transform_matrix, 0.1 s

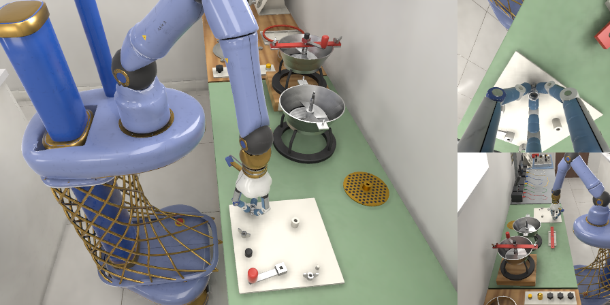R 342 -245 34, 1 -1 -100, 99 12 1, 13, tips 0 -14 146, 12 6 146, -14 8 146. Base. Camera 234 -757 755, 6 71 -70, 100 -9 -1
matrix: -0.121 0.993 0.011 0.342 0.993 0.121 -0.009 -0.245 -0.010 0.010 -1.000 0.034; gripper: 0.013; thumb: 0.000 -0.014 0.146; index: 0.012 0.006 0.146; middle: -0.014 0.008 0.146
base: 0.000 0.000 0.000

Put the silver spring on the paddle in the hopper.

matrix: -0.121 0.993 0.011 0.342 0.993 0.121 -0.009 -0.245 -0.010 0.010 -1.000 0.037; gripper: 0.001; thumb: 0.000 -0.004 0.141; index: -0.001 0.000 0.139; middle: 0.001 0.000 0.138
